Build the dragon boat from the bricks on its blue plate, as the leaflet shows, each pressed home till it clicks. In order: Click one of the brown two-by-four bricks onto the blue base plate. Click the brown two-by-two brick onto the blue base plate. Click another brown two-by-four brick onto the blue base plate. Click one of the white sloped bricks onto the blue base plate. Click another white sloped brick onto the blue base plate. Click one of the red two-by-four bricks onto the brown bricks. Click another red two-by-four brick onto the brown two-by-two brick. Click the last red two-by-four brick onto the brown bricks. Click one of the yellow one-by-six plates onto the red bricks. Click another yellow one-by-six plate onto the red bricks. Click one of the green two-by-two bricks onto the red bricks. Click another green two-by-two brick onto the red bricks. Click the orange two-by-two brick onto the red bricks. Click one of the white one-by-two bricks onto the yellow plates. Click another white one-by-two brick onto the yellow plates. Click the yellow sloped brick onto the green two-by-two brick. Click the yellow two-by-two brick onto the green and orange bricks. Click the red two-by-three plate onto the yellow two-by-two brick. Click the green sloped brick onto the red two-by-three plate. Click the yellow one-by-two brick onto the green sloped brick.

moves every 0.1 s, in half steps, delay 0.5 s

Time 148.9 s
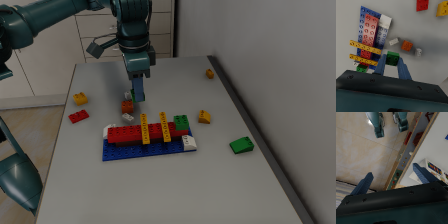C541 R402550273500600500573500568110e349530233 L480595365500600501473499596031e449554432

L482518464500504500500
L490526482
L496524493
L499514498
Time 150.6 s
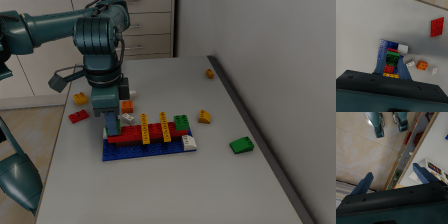C541 R402550273500600500573500568110e349530233 L470602346499600501482499598031e462563419

L500512500
L500516500
L502516499
L502516499
hold
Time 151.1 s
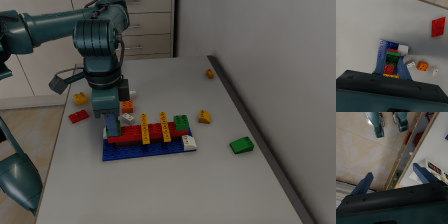C541 R402550273500600500573500568110e349530233 L470602346500600500482500598031e462563419

hold
L503510501
L503504501
L503498501
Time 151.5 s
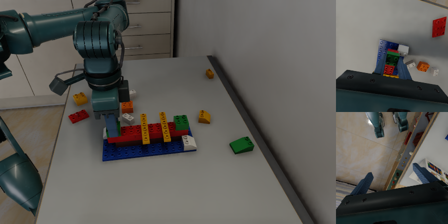C541 R402550273500600500573500568110e349530233 L470603346500600500482500598031e462563419

L502494499
L501492497
hold
L500498500
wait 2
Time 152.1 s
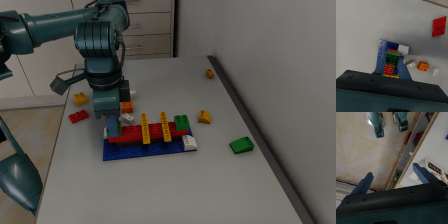C541 R402550273500600500573500568110e349530233 L470603346499600500482499598031e462563419

L500502500
L500506500500500500521
hold
L500502500500500500500
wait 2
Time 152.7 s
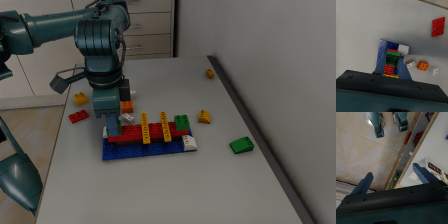C541 R402550273500600500573500568110e349530233 L470602346499600500482499598031e462563419

hold
L500498500
L500486500
L498472501
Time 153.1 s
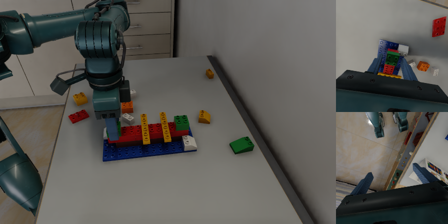C541 R402550273500600500573500568110e349530233 L470603346499600500482500598052e462563419

L498458501
L498454501
L500468500
hold
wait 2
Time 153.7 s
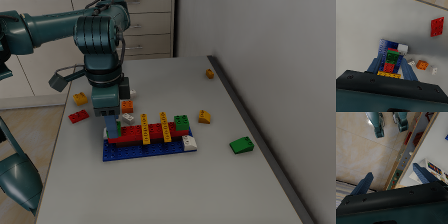C541 R402550273500600500573500568110e349530233 L470599346499600500482500598052e463564418

L500502506500508500505
L501502510500518500500
L502502514500524500500
L503502516500526500500
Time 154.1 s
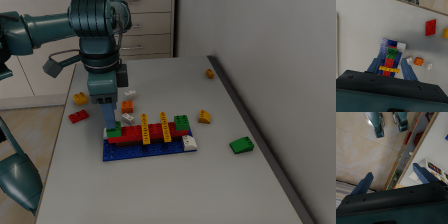C541 R402550273500600500573500568110e349530233 L470594346499600500482500598052e464564416

L501502523500526500500
L500502525500528500500
L502502525500532500500
L502502527500532500500
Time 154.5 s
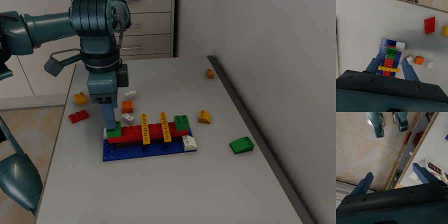C541 R402550273500600500573500568110e349530233 L470594348499600500490500600057e462563418

L503502528500532500500
L502502531500534500500
L502500531500536500500
L503500535500536500500e469486527
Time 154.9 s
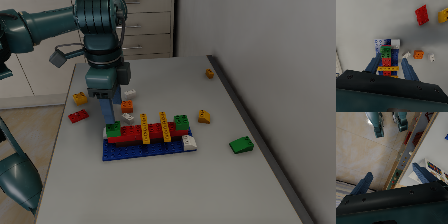C541 R402550273500600500573500568110e349530233 L471594352499600500510500599057e458559424

L503502535500538500500
L502502533500538500500
L500504534500536500500
L502506531500536500500
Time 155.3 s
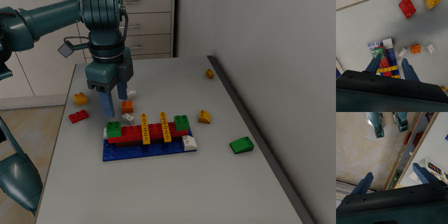C541 R402550273500600500573500568110e349530233 L471595358499600500534500594057e452555430

L502508533500538500500
L502508531500538500500
L500510532502536499500
L500512527502534499500
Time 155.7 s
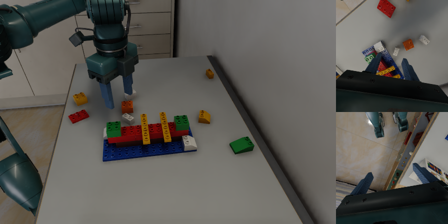C541 R402550273500600500573500568110e349529233 L472595365499600500558500581057e445552435

L502514525500534500500
L503516522500534500500
L502518518500532500500
L500518513500530500500
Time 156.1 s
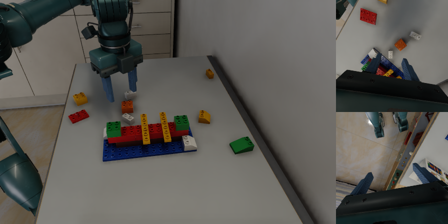C541 R402550273500600500573500568110e349529233 L472597372500600500578500563057e438550439

L501518508500528500500
L501518508500526500500
L500516506500524500500
L500512506500520500500
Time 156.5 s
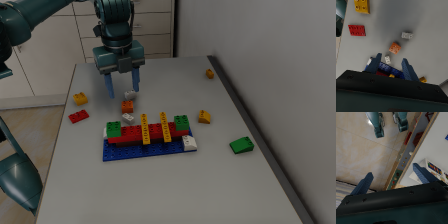C541 R402550273500600500573500568110e349529233 L473600377500600501591500542057e434548441

L501508502500512500500
hold
L500500500
hold
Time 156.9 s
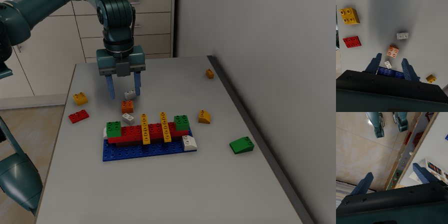C541 R402550273500600500573500568110e349529233 L473604379500600501597500523057e432548442

hold
hold
L500506500
L502514499
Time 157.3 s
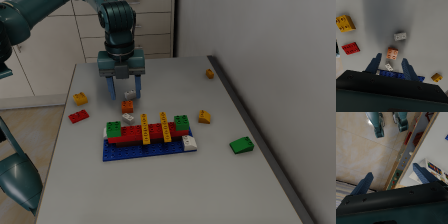C541 R402550273500600500573500568110e349529233 L473605379500600501599500516057e432548442

L502522499500498500500
L500526500
L498528501
L499530498e502506499
L499526498
L500518500
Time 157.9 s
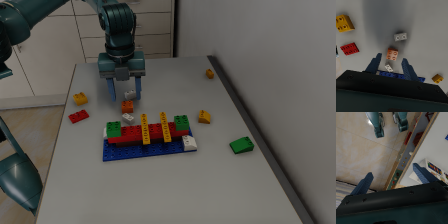C541 R402550273500600500573500568110e349529233 L473608379500600501599500517057e432548442

hold
hold
hold
L500500500500500500465
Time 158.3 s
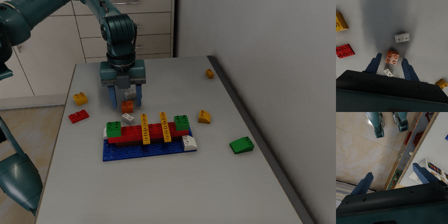C541 R402550273500600500573500568110e349530233 L473614379500600501599500517057e433548442

hold
hold
hold
hold
hold
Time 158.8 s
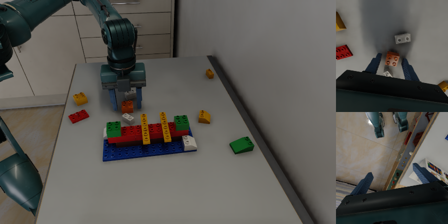C541 R402550273500600500573500568110e349530233 L473615379500600501599500517056e433548442

hold
hold
L500496500
L502490499
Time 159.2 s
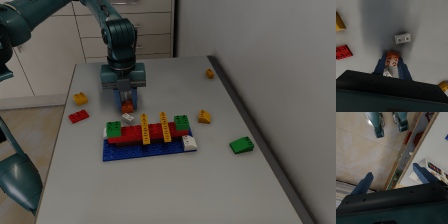C541 R402550273500600500573500568110e349530233 L473615379500600501599500517031e433548442

L501484502
L501482502500498500500
L500478500500492500500
L500476500500484500500
L500474500500478500500
L500472500500474500500
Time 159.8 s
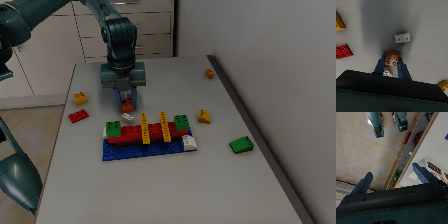C541 R402550273500600500573500568110e349530233 L473613379500600501599500517031e432548442

L502470499500472500500
L500470500500470500500
L500470500500468500500
L499470498500466500500e504504501
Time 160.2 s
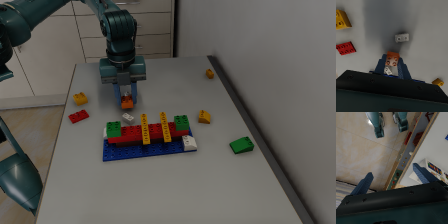C541 R402550273500600500573500568110e349530233 L473609379500600501597500524031e432548442

L501472491500464500500
L504476480500464500500
L505482471500462500500
L506488467500462500500
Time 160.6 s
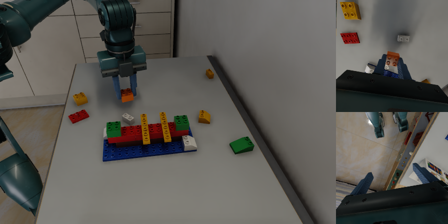C541 R402550273500600500573500568110e349530233 L473602379500600501590500544031e431547442

L507494464500460500500
L509496461500460500500
L509496461500460500500
L509498463500462500500
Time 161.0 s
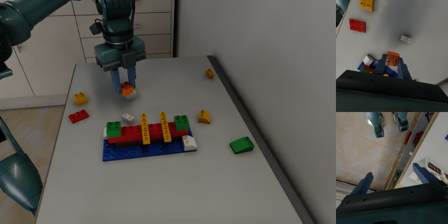C541 R402550273500600500573500568110e349529233 L473597377500600501575500566031e436548440

L509498463500462500500
L509498463500462500500
L507498464500462500500
L505498465500464500500
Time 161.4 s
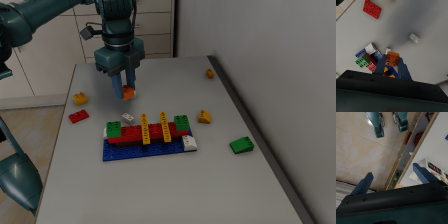C541 R402550273500600500573500568110e349529233 L475595369500600501554500584031e444551436

L506498467500464500500
L508498466500466500500
L508498468500468500500
L507498470499472498500
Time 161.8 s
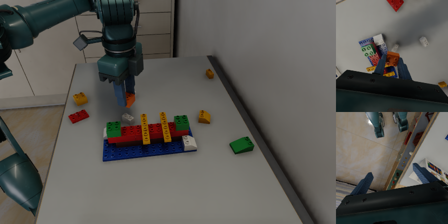C541 R402550273500600500573500568110e349529233 L476595361499600501528499596031e452555430

L506502473499474498500
L505506475498476501500
L504512480500482500500
L502516487500490500500
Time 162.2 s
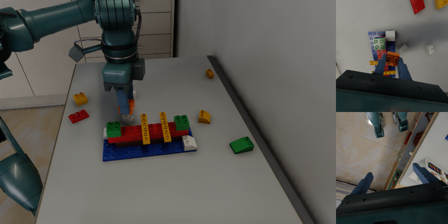C541 R402550273500600500573500568110e349529233 L478594354499600501503499600031e459560423

L502518493
L501518497
L499516498
L500512500
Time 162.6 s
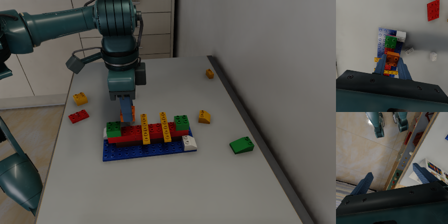C541 R402550273500600500573500568110e349529233 L479595349499600500485500599031e463563418

L500510500
L500510500
L498508501
L498506501
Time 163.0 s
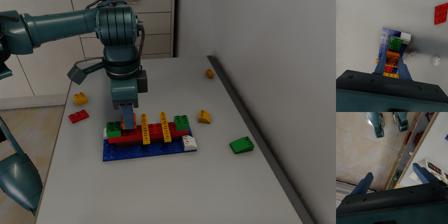C541 R402550273500600500573500568110e349529233 L479599347499600500482500598031e463564418

hold
hold
hold
L500500500
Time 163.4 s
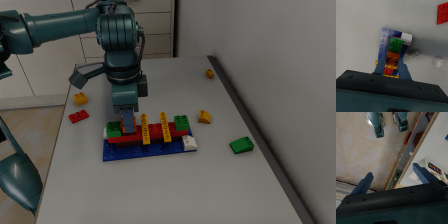C541 R402550273500600500573500568110e349529233 L479601347499600500482500598031e462564418

L497502499
L496502499
hold
L498504501
L500506500
L500508500
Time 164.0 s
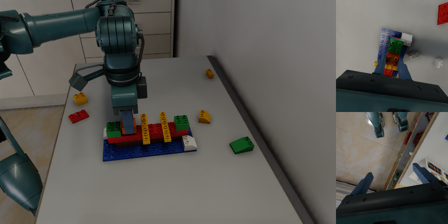C541 R402550273500600500573500568110e349529233 L479602347499600500482500598031e462563418

L500508500
hold
hold
L501512502
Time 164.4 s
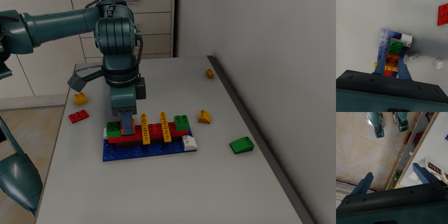C541 R402550273500600500573500568110e349529233 L478602347499600500482500598031e462563419

L501516502
L501518502
L501516502
hold
hold
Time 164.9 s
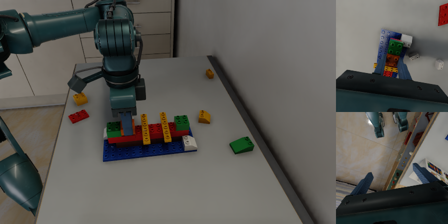C541 R402550273500600500573500568110e349529233 L478603347500600500482500598031e462563419

L500510500
L500504500
L501498502
L501494502
L500492500
hold
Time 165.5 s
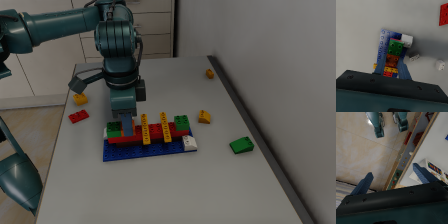C541 R402550273500600500573500568110e349529233 L478603347499600500482500598031e462563419

hold
hold
L500504500
L500508500500500500521
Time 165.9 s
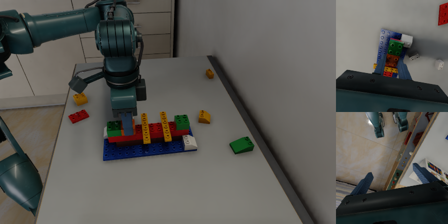C541 R402550273500600500573500568110e349529233 L478603347499600500482500598031e462563419

hold
hold
hold
hold
hold
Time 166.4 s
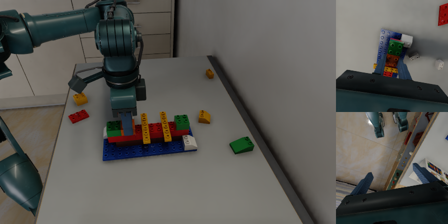C541 R402550273500600500573500568110e349529233 L478603347499600500482500598031e462563419

L500498500
L500486500
L499472498
L500460500
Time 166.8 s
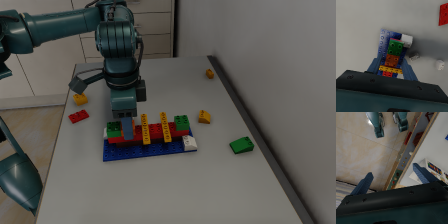C541 R402550273500600500573500568110e349529233 L478603347499600500482500598052e462563419

L501456502
L501470502
L500490500
hold
hold
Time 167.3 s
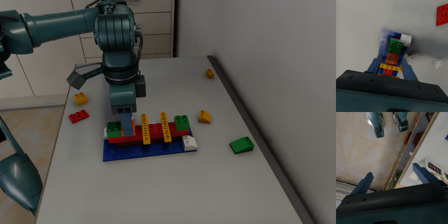C541 R402550273500600500573500568110e349529233 L478598347499600500482500598052e463564418

L499500509500488500492
L495500518500478500500
L493500530500470500500
L493500536500466500500
L492504540500462500500
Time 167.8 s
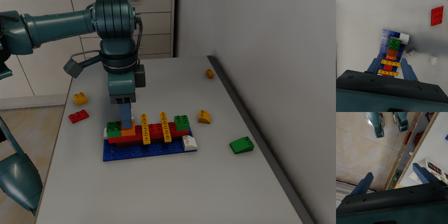C541 R402550273500600500573500568110e349529233 L478594347499600500482500598052e463564417

L490506545500462500500e459472543
L490508545500462500500
L491510543500462500500
L491518539500462500500
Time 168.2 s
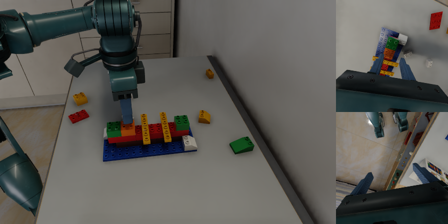C541 R402550273500600500573500568110e349529233 L477595352499600500466500594044e459560423

L493524530500464500500
L495524518500468500500
L499522509500474500500
L499514504500484500500
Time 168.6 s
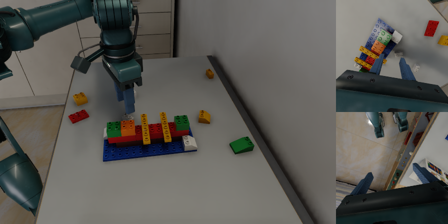C541 R402550273500600500573500568110e349530233 L475596361499600499442500581044e450554431

hold
hold
hold
L502508499
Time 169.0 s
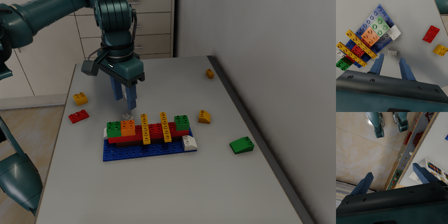C541 R402550273500600500573500568110e349530233 L474600366500600499423500564044e444550435

L502518499500498500500
L502528499500496500500
L500534500500496500500
L500538500
L500536500
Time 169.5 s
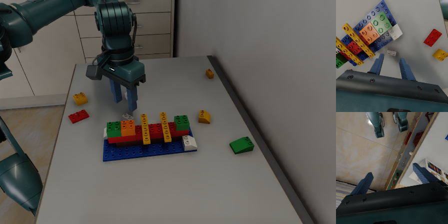C541 R402550273500600500573500568110e349530233 L474602367500600499420500560044e444550435

L502532499500500500500
L500526500
L500514500
L500504500
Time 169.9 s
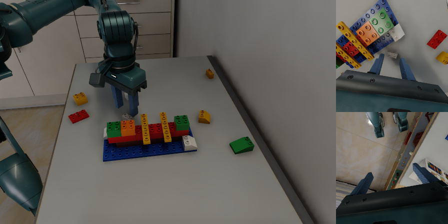C541 R402550273500600500573500568110e349530233 L474608367499600499419500559044e444550435

hold
L500500500500500500478
hold
hold
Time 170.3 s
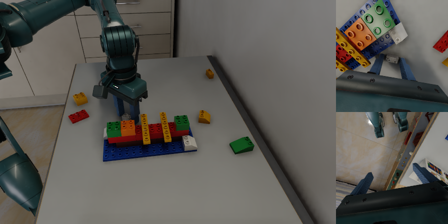C541 R402550273500600500573500568110e349530233 L474614367499600500419500559044e445550435

hold
hold
hold
L500488500
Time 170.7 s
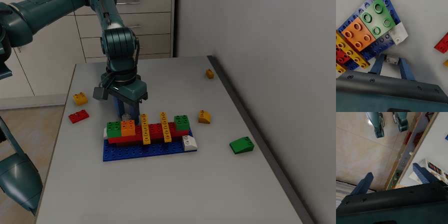C541 R402550273500600500573500568110e349530233 L474614367499600500419500559033e445550435

L500474500500502500500
L500460500500510500500
L503454501500518500500
L503446501500526500500
L504444499500530500500
L512442492500534500500
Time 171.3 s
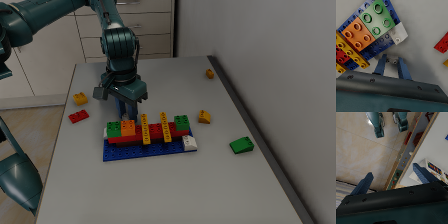C541 R402550273500600500573500568110e349530233 L474613367499600500419500559031e445550435

L522446484501536502500
L540464474501538502500
L556484465500540500500
L563500461502538499500
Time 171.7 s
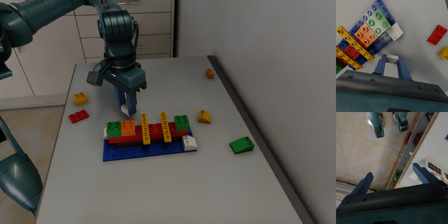C541 R402550273500600500573500568110e349530233 L475603367500600499428500570031e444550435

L564502463501538497500
L558500466499534498500
L551500469499530498500
L545508471500524500500
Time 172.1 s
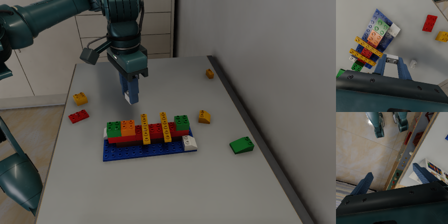C541 R402550273500600500573500568110e349530233 L481593363499600500449500586031e453556428

L538518475500518500500
L522526484
L508526493
L501520497499500498500
